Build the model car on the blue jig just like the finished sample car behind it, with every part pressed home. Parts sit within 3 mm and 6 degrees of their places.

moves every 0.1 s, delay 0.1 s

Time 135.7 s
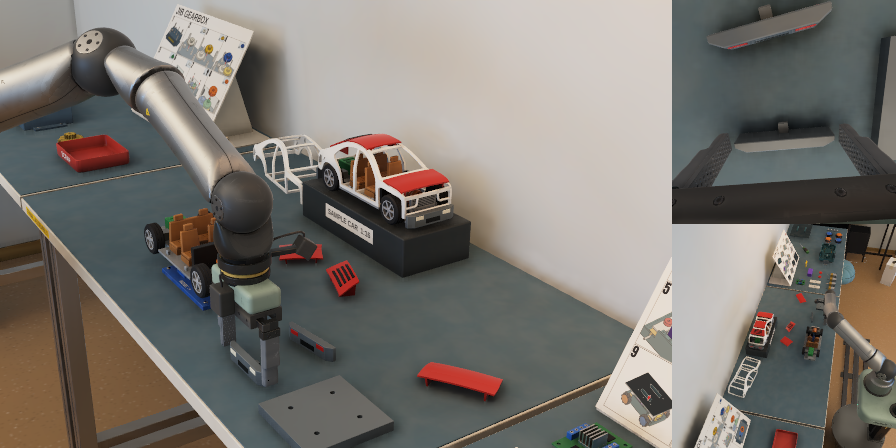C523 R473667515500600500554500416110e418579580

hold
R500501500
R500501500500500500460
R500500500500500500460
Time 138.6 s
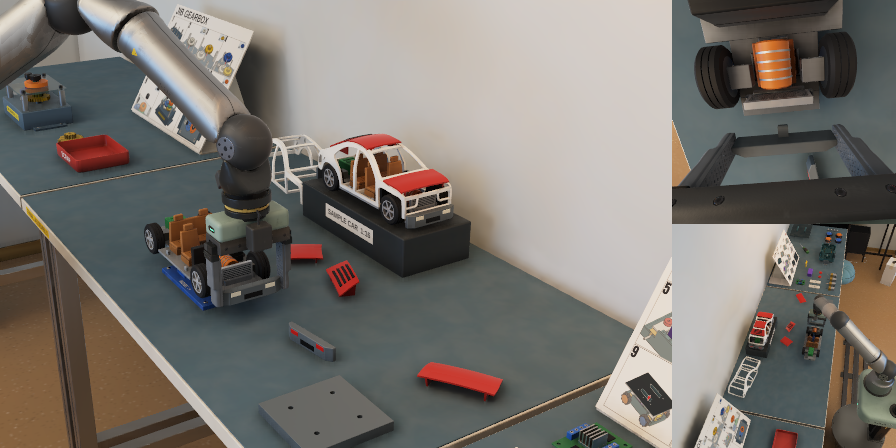C523 R472658546500600499585500553097e405559593

hold
hold
R498500503
R495500507500500501500
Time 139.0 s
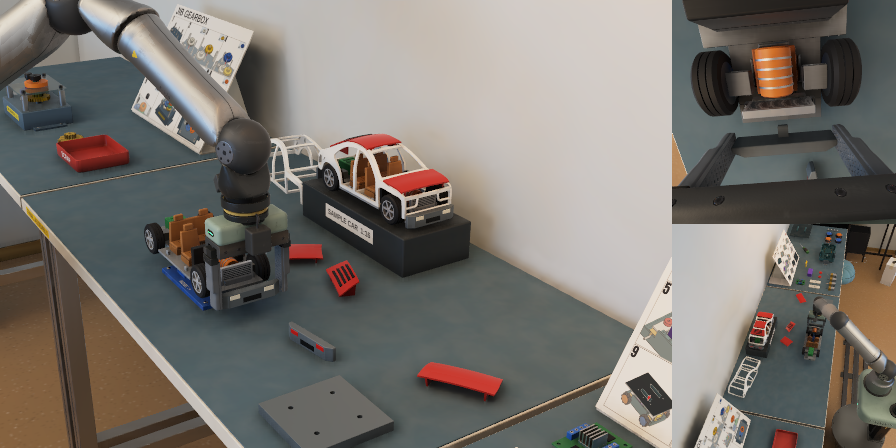C523 R471659547500600499584500554097e405559594

R494500508
R495500508
R495500508
R496500507
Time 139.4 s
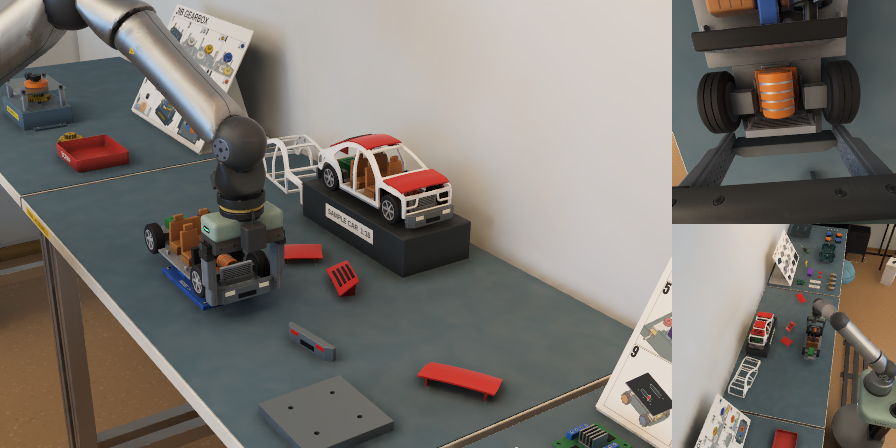C523 R469660551500600499584501554097e404558596

R497500504
hold
R499500501
R499500500
R500500500
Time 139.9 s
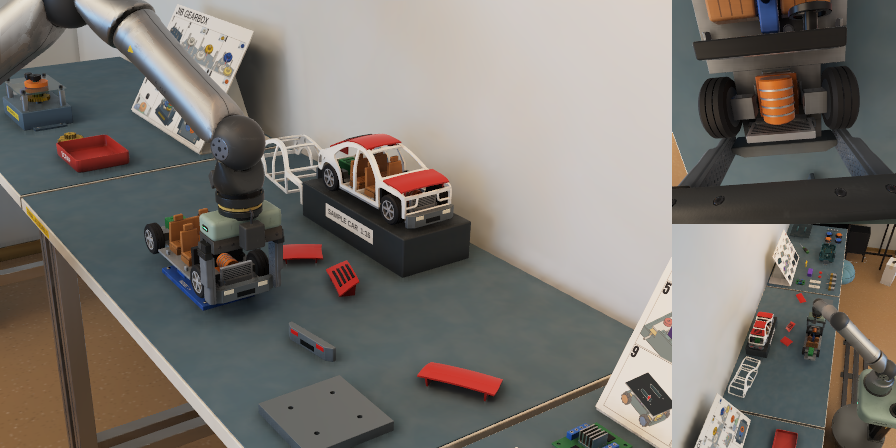C523 R469660551500600499584501554097e403557596

hold
hold
R500500500500500500510
R500500500499500500506
hold
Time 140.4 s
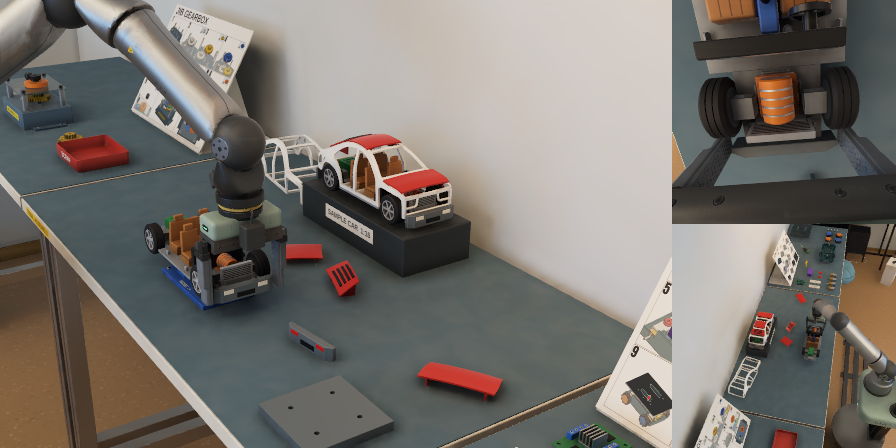C523 R469660551500600499584501554104e403557596

hold
R500495500e499499502
R500486500e496495503
R501478499500502500500e494493501
